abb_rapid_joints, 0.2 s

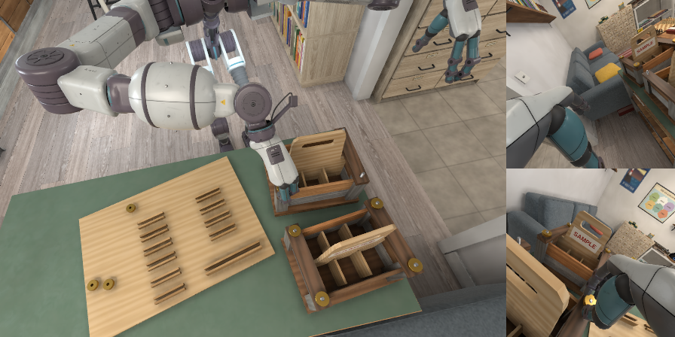R joints 139 33 -102 103 62 -71 78, 824 -23 913, 2 2 -100, 100 0 2, 17, tips 22 38 153, 34 75 154, 8 76 154. L joints 83 72 -14 111 72 -93 24, 679 498 1046, 0 1 -100, -100 -1 0, 119, tips 21 14 152, 30 -130 154, 6 -130 154. Torso joints 282. Camera 1089 -155 1523, -49 11 -86, 34 94 -7
T_ROB_R: MoveAbsJ [139.4,33.1,-101.9,103.3,62.5,-70.7,77.7], vmax, fine, tool0;
T_ROB_R: g_MoveTo 17.3;
T_ROB_R: Set_thumb [22.3,37.6,152.9];
T_ROB_R: Set_index [34.2,74.7,154.3];
T_ROB_R: Set_middle [8.3,76.0,154.1];
T_ROB_L: MoveAbsJ [82.6,71.9,-13.6,110.5,71.6,-93.1,23.7], vmax, fine, tool0;
T_ROB_L: g_MoveTo 119.0;
T_ROB_L: Set_thumb [21.4,13.5,151.9];
T_ROB_L: Set_index [29.9,-129.6,153.6];
T_ROB_L: Set_middle [5.8,-130.1,154.5];
Set_torso [281.8];

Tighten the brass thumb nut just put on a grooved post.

T_ROB_R: MoveAbsJ [140.3,28.3,-102.7,101.6,62.3,-83.4,95.5], vmax, fine, tool0;
T_ROB_R: g_MoveTo 2.3;
T_ROB_R: Set_thumb [26.7,64.0,143.7];
T_ROB_R: Set_index [31.3,60.7,149.1];
T_ROB_R: Set_middle [8.3,62.6,147.5];
T_ROB_L: MoveAbsJ [82.5,72.0,-13.5,110.6,71.6,-93.0,23.7], vmax, fine, tool0;
